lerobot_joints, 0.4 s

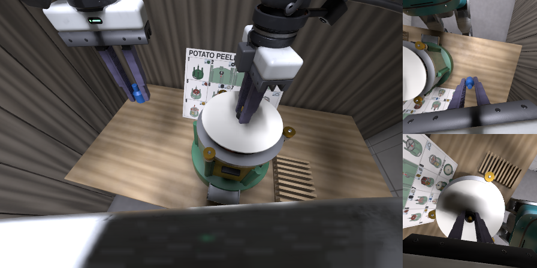R joints 109 36 -85 113 -70 98 -12, 372 -122 269, 0 0 -100, -100 -3 0, 27. L joints 111 35 -85 102 111 -103 -109, 415 136 304, 0 0 -100, -2 100 0, 23. Torso joints 327. Base. Head -3 56. Camera 141 -4 524, 56 -3 -83, -5 -100 0
{"right_j1.pos": 108.6, "right_j2.pos": 36.3, "right_j3.pos": -85.0, "right_j4.pos": 113.4, "right_j5.pos": -69.8, "right_j6.pos": 98.4, "right_j7.pos": -12.2, "right_grip.pos": 21, "left_j1.pos": 111.0, "left_j2.pos": 35.0, "left_j3.pos": -84.7, "left_j4.pos": 101.6, "left_j5.pos": 110.9, "left_j6.pos": -103.0, "left_j7.pos": -108.9, "left_grip.pos": 18, "t1.pos": 327.1, "forward.pos": 0.0, "left.pos": 0.0, "turn_left.pos": 0.0, "pan.pos": -3.0, "tilt.pos": 56.0}

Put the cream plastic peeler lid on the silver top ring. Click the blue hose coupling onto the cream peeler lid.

{"right_j1.pos": 107.2, "right_j2.pos": 36.7, "right_j3.pos": -85.8, "right_j4.pos": 114.7, "right_j5.pos": -71.4, "right_j6.pos": 97.2, "right_j7.pos": -11.8, "right_grip.pos": 1, "left_j1.pos": 111.0, "left_j2.pos": 35.0, "left_j3.pos": -84.7, "left_j4.pos": 101.7, "left_j5.pos": 110.9, "left_j6.pos": -103.0, "left_j7.pos": -108.9, "left_grip.pos": 0, "t1.pos": 327.3, "forward.pos": 0.0, "left.pos": 0.0, "turn_left.pos": 0.0, "pan.pos": -2.9, "tilt.pos": 55.9}
